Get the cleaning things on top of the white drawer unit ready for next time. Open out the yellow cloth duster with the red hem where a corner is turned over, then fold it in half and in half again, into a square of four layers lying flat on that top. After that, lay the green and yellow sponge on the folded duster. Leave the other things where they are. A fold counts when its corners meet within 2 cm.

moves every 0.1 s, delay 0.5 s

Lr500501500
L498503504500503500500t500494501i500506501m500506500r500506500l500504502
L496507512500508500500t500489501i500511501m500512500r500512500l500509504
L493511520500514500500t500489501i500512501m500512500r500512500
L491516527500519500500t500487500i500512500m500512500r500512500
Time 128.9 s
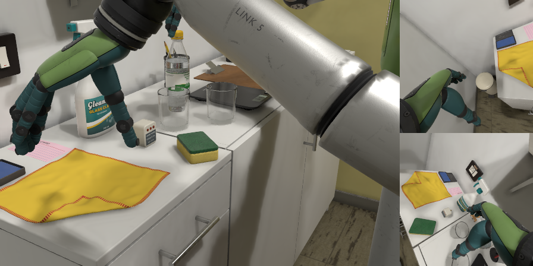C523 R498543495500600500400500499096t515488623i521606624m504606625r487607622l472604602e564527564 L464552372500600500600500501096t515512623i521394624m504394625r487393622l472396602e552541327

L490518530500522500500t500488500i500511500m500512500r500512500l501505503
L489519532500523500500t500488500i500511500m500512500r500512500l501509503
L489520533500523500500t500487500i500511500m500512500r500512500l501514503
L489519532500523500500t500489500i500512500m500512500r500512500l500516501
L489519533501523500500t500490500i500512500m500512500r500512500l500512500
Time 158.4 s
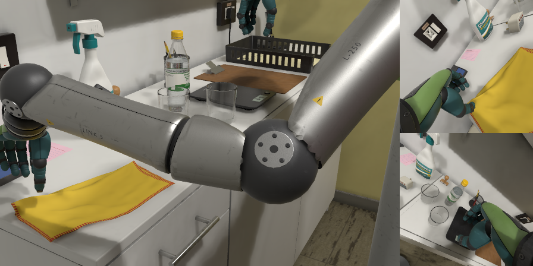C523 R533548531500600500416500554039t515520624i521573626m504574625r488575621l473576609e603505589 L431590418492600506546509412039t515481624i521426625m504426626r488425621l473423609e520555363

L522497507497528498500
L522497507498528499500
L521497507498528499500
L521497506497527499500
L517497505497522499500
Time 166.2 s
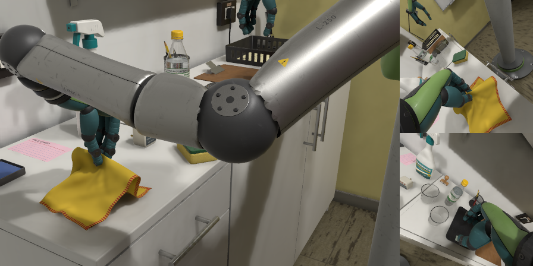C523 R534548531500600500416500554039t515520624i521573626m504574625r488575621l473576609e604505589 L458581423499600499438499421000t515461625i521447626m503450626r488453622l473451610e509545368

L518497489501473500500
L519498489501473500500
L519498489500473500500
L519498489500474499500
L518498489500474500500e529481474
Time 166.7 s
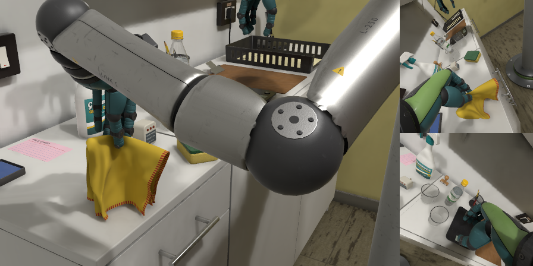C523 R534548531500600500416500554039t515520624i521573626m504574625r488575621l473576609e604505589 L468572418499600498477498403000t515461625i521447626m503449626r488453622l473451610e522544349

L518498489500474500500e529486479
L518499491501474500500e528496486
L515503492500474500500e527508493
L513510493500474500500e525517499
L509525495500474500500
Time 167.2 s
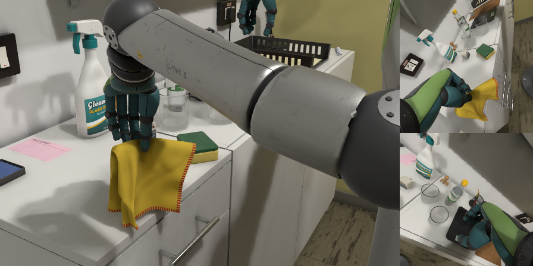C523 R534548531500600500416500554039t515520624i521573626m504574625r488575621l473576609e604505589 L478570412500600499527499404000t514461625i521447626m503449626r488453622l473451610e538536331

L502537498500477500500
L491537505500483500500
L479531512499489499500
L470521518497495496500
L466514520495498492500
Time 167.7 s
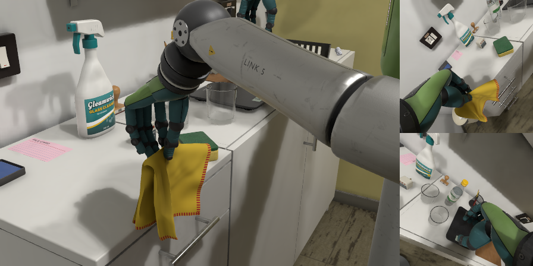C523 R534548531500600500416500554039t515520624i521573626m504574625r488575621l473576609e604505589 L486573407500600500569500428000t514461625i521447626m503449627r488453622l473451610e553537324

L465510520493500489500
L465509520492500487500
L466509520492500487500
L467508520492500487500
L469508518493500488500
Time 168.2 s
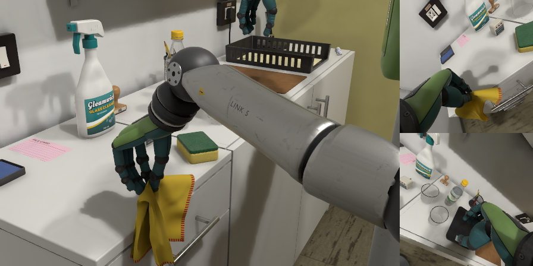C523 R534548531500600500416500554039t515520624i521573626m504574625r488575621l473576609e603505589 L477589412505600497584494446000t514461625i521447626m503449627r488453622l473451610e551550333

L471508517494500489500
L474509516494500490500
L477509514494500492500
L481508511495500493500
L484507509496500494500
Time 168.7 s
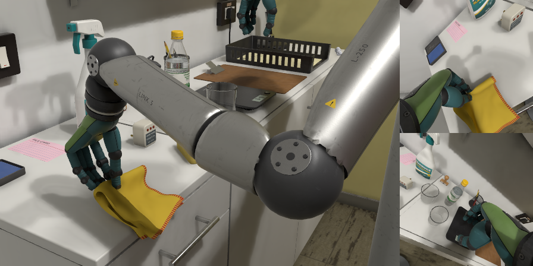C523 R534548531500600500416500554039t515520624i521573626m504574625r488575621l473576609e603505589 L460594422529594483579466449000t514461625i521447626m503449627r488453622l473451610e526556357

L491504505
hold
hold
hold
hold
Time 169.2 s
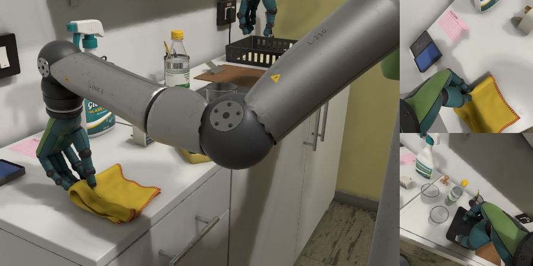C523 R534548531500600500416500554039t515520624i521573626m504574625r488575621l473576609e603505589 L448599429546585474571448453000t514461625i521447626m503449627r488453622l473451610e511553379

L499498500t502485495i500508497m501505497r500499500l499500500
L499497500t502493497i500502498m501499498r499494500l499495500
L499496500t501504499i500492500m501491499r499487501l499488500
L498495501t501508499i499491500m501489500r500490500l500487500
L495490503t500510500i499491500m500490500r501493499
L494483504500500501500t500507500i500496499m500495499r501494499l501494500
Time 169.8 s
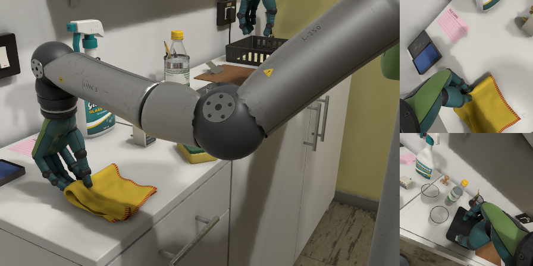C523 R534548531500600500416500554039t515520624i521573626m504574625r488575621l473576609e604505589 L446599430547584473571446454000t514461625i521447626m503449627r488453622l473451610e509551383

L498476501503500506500t500502500m500499499
L505473497507502510500
L512480494509510510500
L515491493509518507500
L518499492508524505500
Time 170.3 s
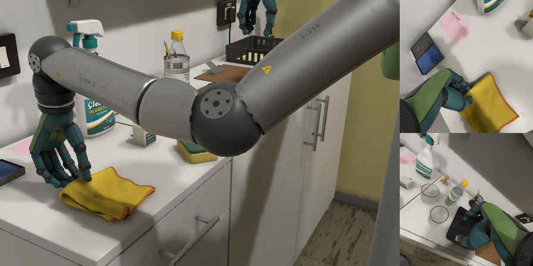C523 R534548531500600500416500554039t515520624i521573626m504574625r488575621l473576609e604505589 L445596431547584474571446454013t515467624i521439626m504439626r487442622l472438609e507550383

L520502490508526504500
L522503489508527504500
L522503489508526504500
L522503489509527503500
L521503489509527503500
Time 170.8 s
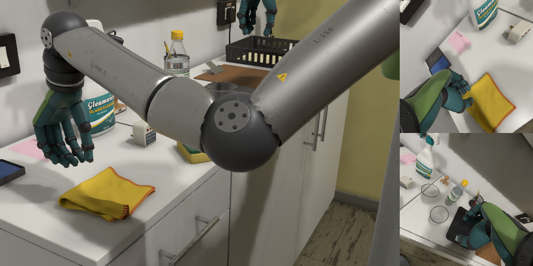C523 R534548531500600500416500554039t515520624i521573626m504574625r488575621l473576609e604505589 L448586430531593479570463439016t515469624i521437625m504438625r488437621l473435610e512551372

L521503488508526504500
L520503488508525504500
L517502491507521503500
L512502494505516502500
L506501496502508501500
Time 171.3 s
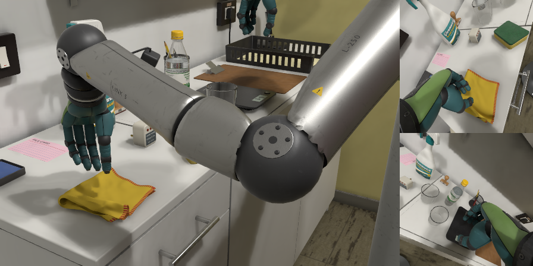C523 R534548531500600500416500554039t515520624i521573626m504574625r488575621l473576609e604505589 L459587424512598482533479408016t515469624i521437625m504438625r488437621l473435610e521552358

hold
hold
hold
L498511502
L497521503
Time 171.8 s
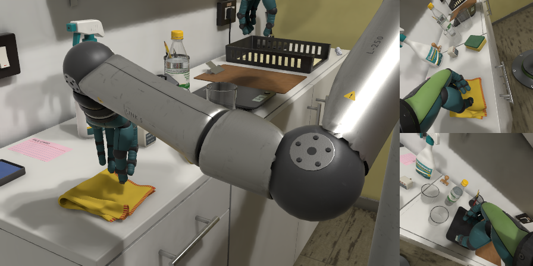C523 R534548531500600500416500554039t515520624i521573626m504574625r488575621l473576609e604505589 L467589419499600493493493401016t515469624i521437625m504438625r488437621l473435610e528551349

L497524503501501500500
L497521502
L499517501500500500500
L500514500
hold
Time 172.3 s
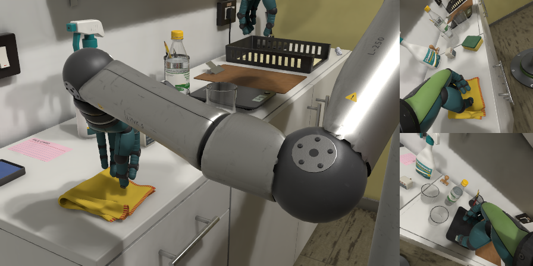C523 R534548531500600500416500554039t515520624i521573626m504574625r488575621l473576609e604505589 L468592420499600493491493401016t515469624i521437625m504438625r488437621l473435610e528552349

L500504499i500500501
Lm500499501
hold
Lt500503500i500495501m500495501r500497500l500497500
L500503496500500500500t500509500i500487501m500488501r500491500l500491500
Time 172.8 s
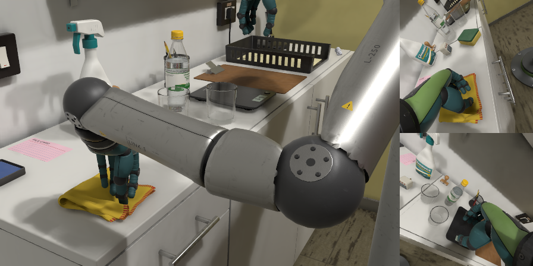C523 R534548531500600500416500554039t515520624i521573626m504574625r488575621l473576609e604505589 L467601420499600494491494401015t515469624i521438624m504438625r488437621l473435610e529555352

L500503492501500499500t500514500i500479500m500481500r500489500l500486500
L499503489502500499500t500518500i499473499m500477499r500488501l500485500
L499503488502500500500t500515500i499473498m500476498r500487500l500486499
L500503490502500500500i499478498m500481498r500489500
L500503493t500507500m500488499
L500503496502500500500t500502500i500495500m500495500
L500502498502500500500i501501501m500501501
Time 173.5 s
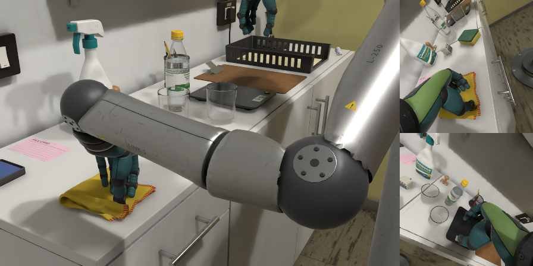C523 R534548531500600500416500554039t515520624i521573626m504574625r488575621l473576609e604505589 L466600418500600496491496401037t515479624i521427625m504426625r488428621l473424610e530555351

Lt500499500i501505501m500504502
Li501507501m500506502
Li501509501m500508502
L500502499i500509501m500509501
Li500508501m500509501
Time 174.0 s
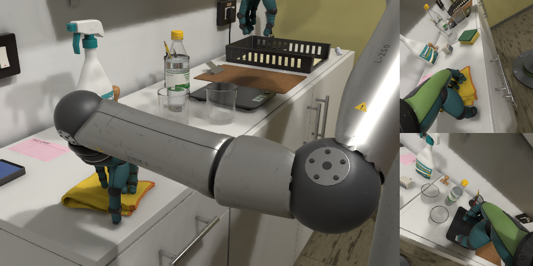C523 R534548531500600500416500554039t515520624i521573626m504574625r488575621l473576609e604505589 L466601415500600500491500400074t515492624i520402623m504404623r488415621l473413609e532555349

Li500507501m500507501
Li500506501m500506501
Lt500496500i500504500m500501500r500504500l500504500
Lt500490500i500505500m500501500r500505500l500505500
Lt500489499i500505499m500502499
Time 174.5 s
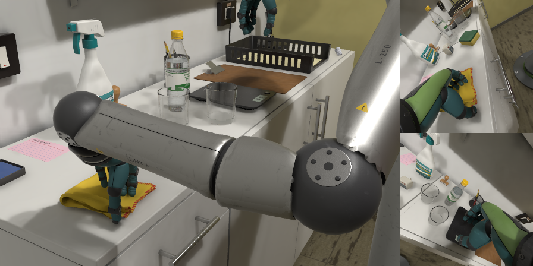C523 R534548531500600500416500554039t515520624i521573626m504574625r488575621l473576609e604505589 L466601415500600501490501400064t515491624i521412625m504411625r488415621l473413609e532555349

Lt500493500i500504500m500502500r500504500l500503500
Li500504500m500503500r500504500l500504500
Lm500503500r500505500l500504500
Lt500501500l500504500
Li500503500r500503500
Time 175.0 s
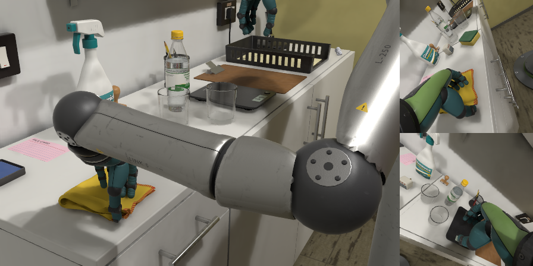C523 R534548531500600500416500554039t515520624i521573626m504574625r488575621l473576609e604505589 L466601415500600502490502400054t515485624i521417625m504416625r488419621l473418609e532555349

Lm500502500l500502500
Lt500501500
L500497499t500503500i500501500m500500501r500499500l500499501
L500486499t500509501i500494501m500493501r499490501l500492501
L501475502t500517500i500486500m500487500r500484501l500485499
L503469506500502500500t500517500i500485500m500486500r500483500l501485498
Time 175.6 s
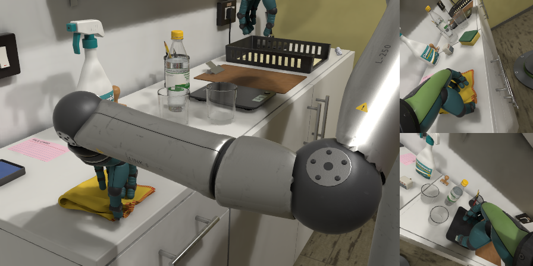C523 R534548531500600500416500554039t515520624i521573626m504574625r488575621l473576609e604505589 L466601415500600501490501400047t515482624i521420625m504420625r488426622l473424609e532555349

L508474516500508500500r500487499
L515484531500518500500
L521490544500525500500l499497499
L524492548500527499500l499497499
L525492549500527499500
L524492549500527500500
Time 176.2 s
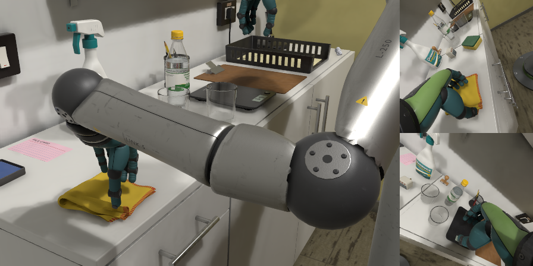C523 R534548531500600500416500554039t515520624i521573626m504574625r488575621l473576609e604505589 L467592416500600501489501401072t515496625i521409626m504409625r488412623l472410609e530552347

L524492549500527500500
L524493548500526500500
L524493548500525500500e479494543
L523493546500525500500e477485540
L519493538500521500500e481484535
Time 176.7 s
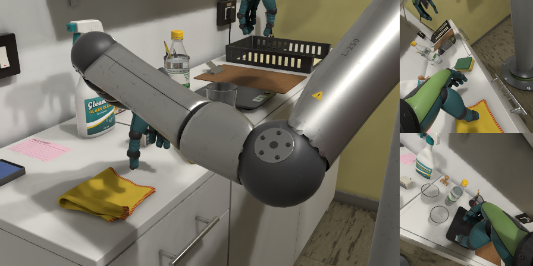C523 R534548531500600500416500554039t515520624i521573626m504574625r488575621l473576609e603505589 L478586438500600500449501414082t515502624i521405625m504405626r487405622l472404607e520555362

L514495528500515500500e487488527
L509497517500510499500e492491517
L504499507
hold
hold
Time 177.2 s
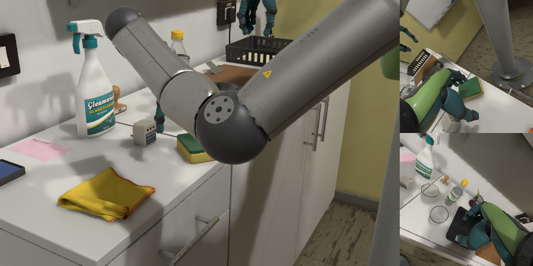C523 R534548531500600500416500554039t515520624i521573626m504574625r488575621l473576609e603505589 L491582464500600500414500449082t515502624i521405625m504405626r487405622l472404606e509552386

hold
L503511499
L506521498
L508527498
L507526499501500501500
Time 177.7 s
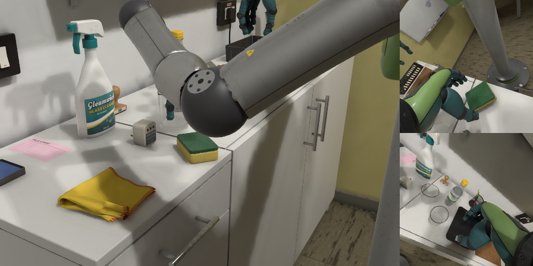C523 R534548531500600500416500554039t515520624i521573626m504574625r488575621l473576609e604505589 L495580472501600500407500463082t515502624i521405625m504405626r487404622l472404606e505548394

L504525499
L501522499
L500519500
L500516501
L500510500
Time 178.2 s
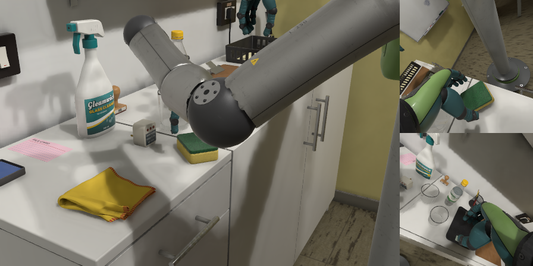C523 R534548531500600500416500554039t515520624i521573626m504574625r488575621l473576609e604505589 L497589472501600500407500463082t515502624i521405625m504405626r487404622l472404606e507552393

hold
hold
hold
L500500500t500495500i500505500m500505500r500506500l500505502
Lt500489500i500511500m500511500r500511500l500510503
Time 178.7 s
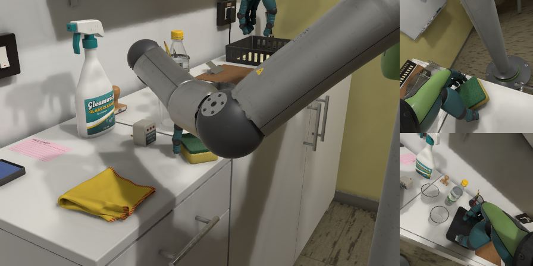C523 R534548531500600500416500554039t515520624i521573626m504574625r488575621l473576609e604505589 L498600472500600500407500463082t515502624i521405625m504405626r487404622l472404606e510556392

Lt500488500i500512500m500512500r500512500l500510502
Lt500489500i500512500m500512500r500512500l500510501
Lt500489500i500510500m500510500r500510500l500505500
Li500505500m500505500r500505500l500505500
Lt500501500i500505500m500505500r500505500l500505500
Lt500498499i500502499m500502499r500506500l500507500
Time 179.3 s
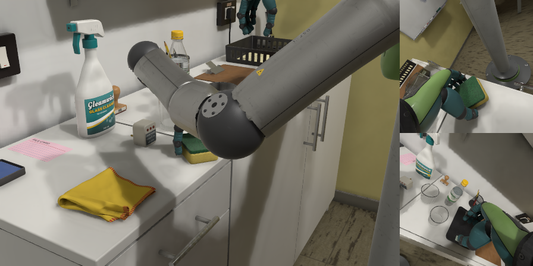C523 R534548531500600500416500554039t515520624i521573626m504574625r488575621l473576609e604505589 L498600471500600500407500463068t515495625i521412625m504412626r487412622l472411609e510556392

Lt500493499i500505499m500503499
hold
Li500504500m500503500r500504500l500502500
Lt499492500i500504500
Lt499492500i500504500r500504500l501502500
